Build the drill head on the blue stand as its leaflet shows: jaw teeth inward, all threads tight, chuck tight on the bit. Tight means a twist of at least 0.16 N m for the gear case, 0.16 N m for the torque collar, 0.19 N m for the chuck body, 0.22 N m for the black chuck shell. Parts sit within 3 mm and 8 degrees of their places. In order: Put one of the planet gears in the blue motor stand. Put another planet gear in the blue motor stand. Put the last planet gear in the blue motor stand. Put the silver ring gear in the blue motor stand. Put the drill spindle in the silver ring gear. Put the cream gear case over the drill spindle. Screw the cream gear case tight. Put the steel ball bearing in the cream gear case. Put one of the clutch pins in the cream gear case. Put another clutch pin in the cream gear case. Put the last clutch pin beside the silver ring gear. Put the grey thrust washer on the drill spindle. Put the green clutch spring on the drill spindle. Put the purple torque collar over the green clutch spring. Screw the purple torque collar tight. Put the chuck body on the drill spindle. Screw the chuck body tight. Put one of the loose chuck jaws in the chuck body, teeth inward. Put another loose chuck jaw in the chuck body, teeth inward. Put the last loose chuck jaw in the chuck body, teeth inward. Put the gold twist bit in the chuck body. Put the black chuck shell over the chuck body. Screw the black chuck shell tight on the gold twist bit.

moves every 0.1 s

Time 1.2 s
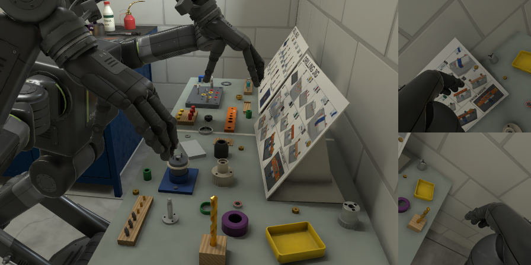C527 R473560363500600500597500477096t515488623i521606624m504606625r487607622l472604602e411573340 L517563440500600500403500523096t515512623i521394624m504394625r487393622l472396602e507550516

R499499501 L499499501
R499496502 L499496501
R498490502e497492501 L498490502e498498496
R497482502500500499500e494483501 L497482502499500499500e495492496
R497474502e492476502 L497474502e493485496
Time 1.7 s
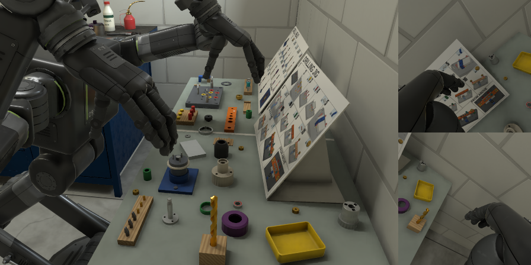C527 R473557363500600500597500477096t515488623i521606624m504606625r487607622l472604602e411570340 L517559440500600500403500523096t515512623i521394624m504394625r487393622l472396602e506549515

R497471502e497474503 L497471502500500499500e492480496
R499469502e499472503 L499469501e491477495
R500474501e496475502 L500475501e492481497
R500475501e495475502 L500476501e493481497
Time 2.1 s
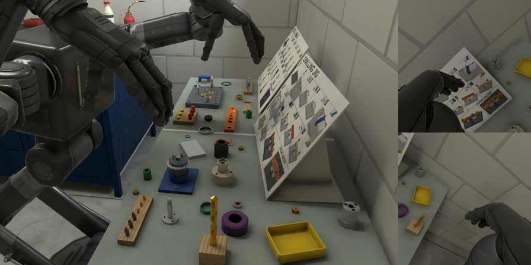C527 R472546364501600500597499477096t515488623i521606624m504606625r487607622l472604602e410559341 L516549440501600500403501523096t515512623i521394624m504394625r487393622l472396602e503541514

R500477501e495477502 L499478502e494483498
R500478502e494478502 L499479502e494483498
R500477502e494476502 L500477501e494481498
R500475501e494474502 L500475501e494479497
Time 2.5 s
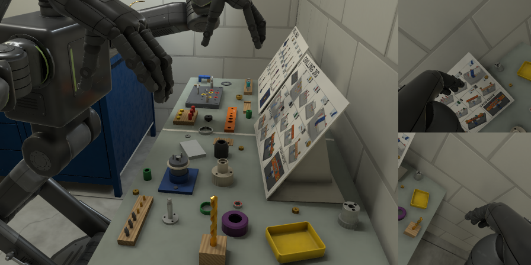C527 R473538364501600500597500477096t515488623i521606624m504606625r487607622l472604602e409550342 L516540441501600500403501523096t515512623i521394624m504394625r487393622l472396602e501534513

R500475501e494474502 L500475501e494480498
R500475501e495475501 L500477501e494481498
R500478501e495477501 L500479501e495481498
R500480501e496479501 L500481501500500501500e496484498
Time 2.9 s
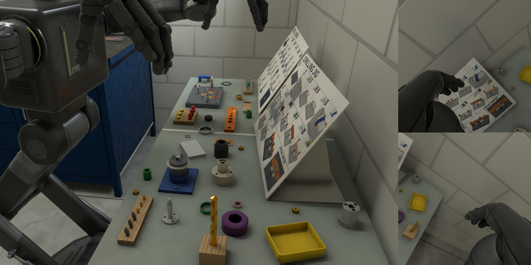C527 R473529363500600500597500477096t515488623i521606624m504606625r487607622l472604602e407541343 L516532440501600500403501523096t515512623i521394624m504394625r487393622l472396602e499526513

R500483501e495481501 L500483501e497485498
R500487502e492483500 L500487501e498488499
R500494502e493490500 L500495502
Re497497500 L500499502
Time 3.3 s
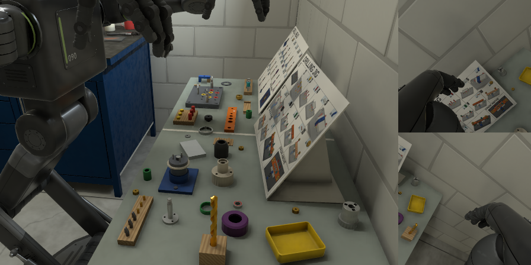C527 R473525363500600500597500477096t515488623i521606624m504606625r487607622l472604602e405534343 L517527440500600500403500523096t515512623i521394624m504394625r487393622l472396602e498522512

hold
R499498501500500500500
hold
hold
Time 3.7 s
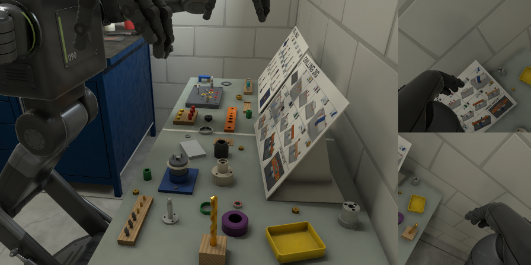C527 R473525363500600500597500477096t515488623i521606624m504606625r487607622l472604602e405535343 L517527440500600500403500523096t515512623i521394624m504394625r487393622l472396602e498522513

R499498502 B497504502
B490514505
B481527510
R497495508499500500500 B473539514
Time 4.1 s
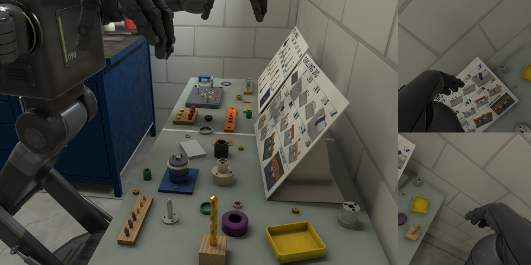C527 R473526368500600501598500478096t515488623i521606624m504606625r487607622l472604602e405535349 L515528446500600501402500522096t515512623i521394624m504394625r487393622l472396602e495522520

B467546516
B464551517
B465549517
B469543516
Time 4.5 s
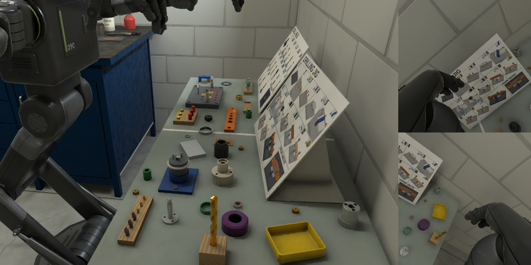C527 R468524398500600500599500483096t515488623i521606624m504606625r487607622l472604602e403535371 L507527477500600499401500517096t515512623i521394624m504394625r487393622l472396602e484522547

B476533513
B485522508
hold
hold
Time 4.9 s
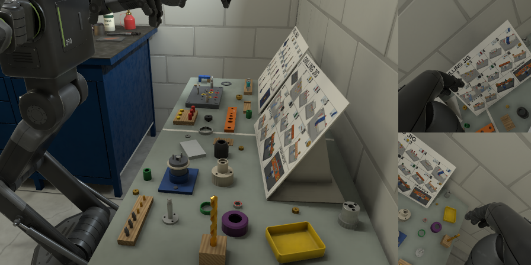C527 R465524411500600500599500485096t515488623i521606624m504606625r487607622l472604602e400535383 L502527491500600499401500515096t515512623i521394624m504394625r487393622l472396602e477522560

hold
hold
hold
hold
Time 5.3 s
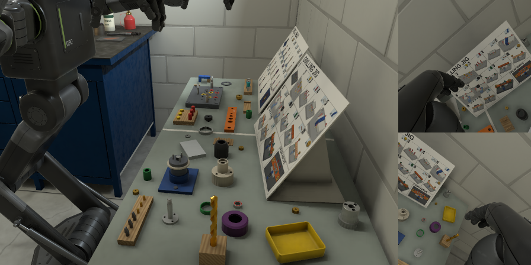C527 R466525408500600501599500485096t515488623i521606624m504606625r487607622l472604602e401535382 L503527488500600500401500515096t515512623i521394624m504394625r487393622l472396602e478522559

hold
hold
hold
hold
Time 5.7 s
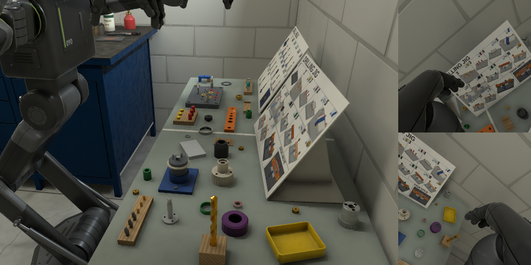C527 R466525409500600500599500485096t515488623i521606624m504606625r487607622l472604602e401535383 L503527489500600500401500515096t515512623i521394624m504394625r487393622l472396602e478522560

hold
hold
R499499504
R500500506501499500500
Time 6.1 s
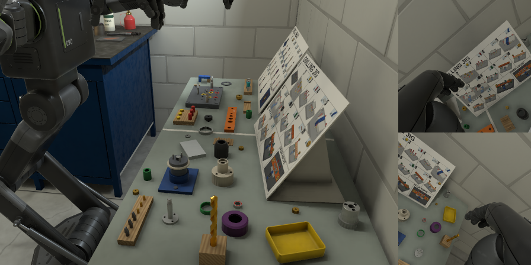C527 R466525409500600500599500485096t515488623i521606624m504606625r487607622l472604602e401535383 L503527489500600500401500515096t515512623i521394624m504394625r487393622l472396602e478522560

R501503509503498500500
R502505512505497501500e496500499
R502507517507496501500e492499498
R502508521510495501500e491499498
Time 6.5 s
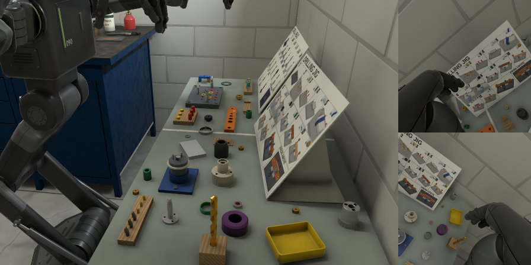C527 R467527413499600506599502489096t515488623i521606624m504606625r487607622l472604602e400535382 L503527489500600500401500515096t515512623i521394624m504394625r487393622l472396602e478522560

R502510526512495502500e492501498
R501512530515495503500e491501498
R500513535517495504500e488500497
R498512538521495505500e487501497
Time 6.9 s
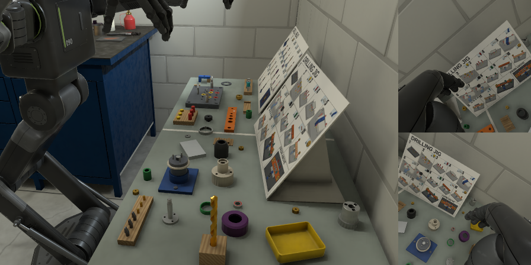C527 R468532425495597524600507496096t515488623i521606624m504606625r487607622l472604602e397535382 L503527489500600500401500515096t515512623i521394624m504394625r487393622l472396602e478522560

R495511541524496507500e486500497
R493509542528498509500e487501498
R492506544531500511500e486499498
R491503544534502513500e484500498
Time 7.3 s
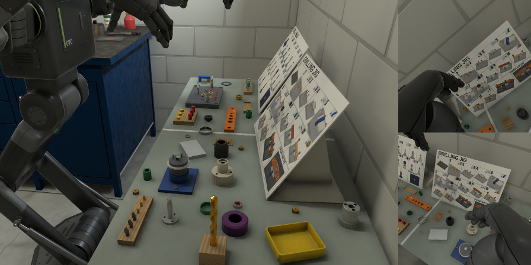C527 R466535442483582555598518504096t515488623i521606624m504606625r487607622l472604602e393535381 L503527489500600500401500515096t515512623i521394624m504394625r487393622l472396602e478522560

R492498541537505516500e484500498
R494493537540508519500e482500498
R499486531543512522500e482500498
R506478524545517524500e481497498
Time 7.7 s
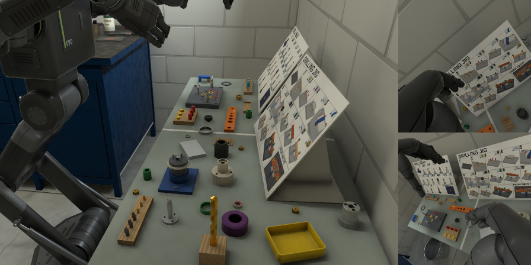C527 R463532457476539589593537509096t515488623i521606624m504606625r487607622l472604602e387535380 L503527489500600500401500515096t515512623i521394624m504394625r487393622l472396602e478522560

R514472513546521525500
R522466502545524524500
R528462491544525523500
R531457481544526522500
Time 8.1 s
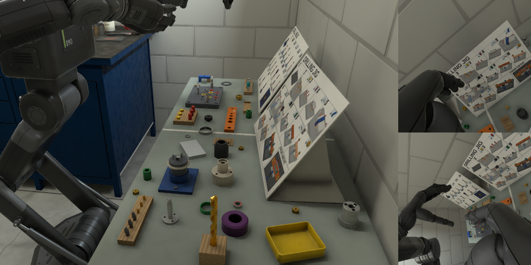C527 R472517459502477597580558513096t515488623i521606624m504606625r487607622l472604602e381535380 L503527489500600500401500515096t515512623i521394624m504394625r487393622l472396602e478522560

R530455473546526522500
R528455467551524524500
R526460463556520527500
R523468461560516529500
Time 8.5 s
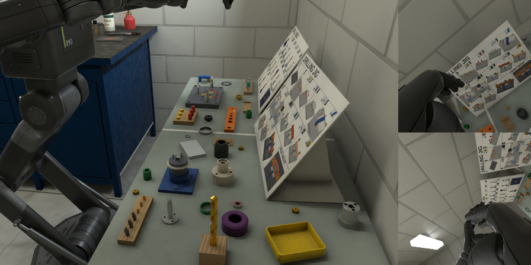C527 R485499445543430557566568533096t515488623i521606624m504606625r487607622l472604602e378534380 L503527489500600500401500515096t515512623i521394624m504394625r487393622l472396602e478522560

R520478461562512529500
R517489464563509529500
R514500467562507528500
R509509472562507527500
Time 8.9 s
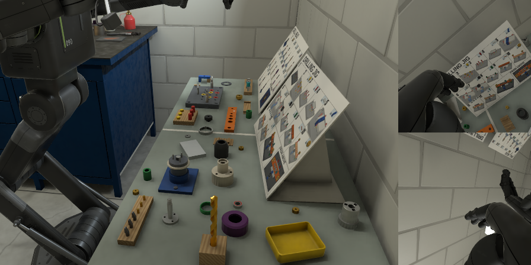C527 R493495428574434489550545574096t515488623i521606624m504606625r487607622l472604602e379533380 L503527489500600500401500515096t515512623i521394624m504394625r487393622l472396602e478522560

R506518476561507526500e504498500
R501526481560508525500e503496500
R497531486558509524500e502496500
R493535492556511523500
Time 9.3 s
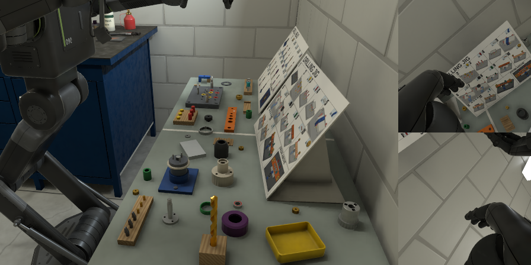C527 R495506417584489448552495585096t515488623i521606624m504606625r487607622l472604602e381532380 L503527489500600500401500515096t515512623i521394624m504394625r487393622l472396602e478521560

R489537498554512522500
R485538502551514522500
R481536505546515521500
R478534508542516520500
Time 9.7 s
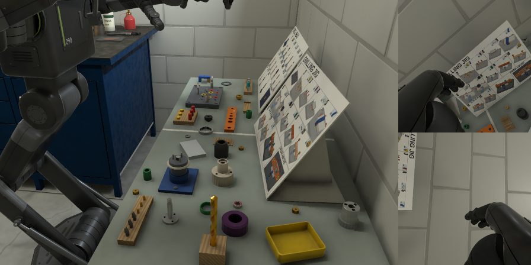C527 R489523417569549447572462558096t515488623i521606624m504606625r487607622l472604602e383532380 L503527489500600500401500515096t515512623i521394624m504394625r487393622l472396602e478521560

R475532510538518519500
R474529511534518518500
R472526511531519518500
R473523510527518517500
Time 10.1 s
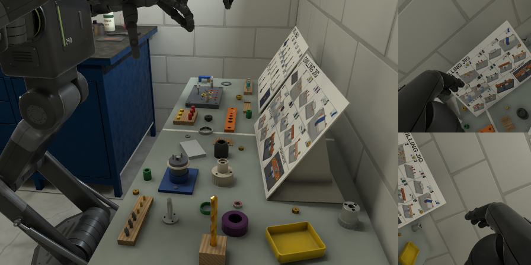C527 R479537421542584467591462520096t515488623i521606624m504606625r487607622l472604602e384532380 L503527489500600500401500515096t515512623i521394624m504394625r487393622l472396602e478521560

R473520510523518516500
R473517509520517515500
R475514508516516513500
R476512507513515512500
